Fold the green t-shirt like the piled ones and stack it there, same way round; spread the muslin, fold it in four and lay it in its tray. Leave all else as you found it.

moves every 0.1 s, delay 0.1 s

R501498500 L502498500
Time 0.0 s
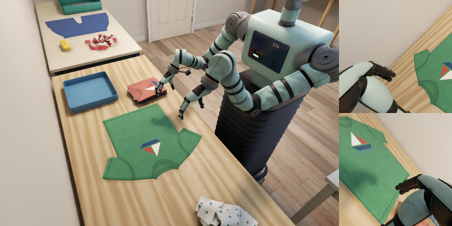C544 R496680482500600500415500447081t513490603i518589604m503590605e558670544 L523634396500600500585500553081t513510603i518411604m503411605e588646419

Le501500494
Le502501485
L501499499e503501480
Le502500484
hold
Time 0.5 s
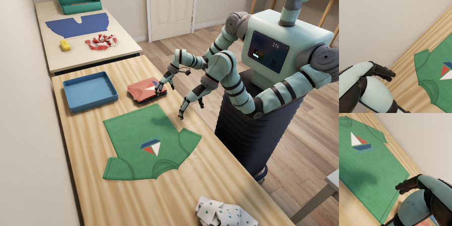C544 R496679482500600500415500447081t513490603i518589604m503590605e558670544 L522634396500600500585500553081t513510603i518411604m503411605e589646413

hold
hold
B503496499
B509487497
B517475494
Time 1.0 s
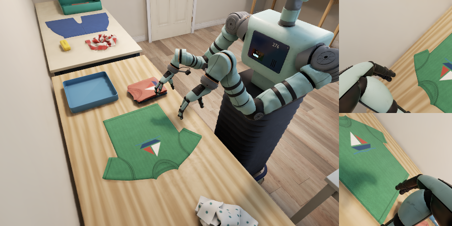C544 R495679483500600500415500447081t513490603i518589604m503590605e555670546 L521634397500600500585500553081t513510603i518411604m503411605e586646414

R496502502 B525464492
B530457490
B531454489
B530456490
B527461491
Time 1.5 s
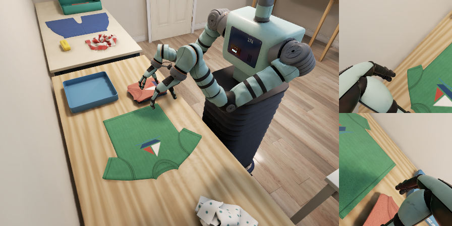C544 R467680500501600500413501450081t513490603i518589604m503590605e533670559 L490634413501600500587499550081t513510603i518411604m503411605e559646426

B520470493
B512482496
hold
hold
hold
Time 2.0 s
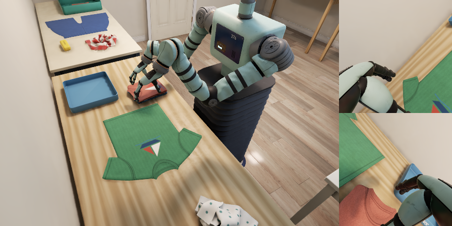C544 R459679506500600500413500451081t513490603i518589604m503590605e525670565 L481634418500600500587500549081t513510603i518411604m503411605e549646432

hold
hold
hold
hold
hold
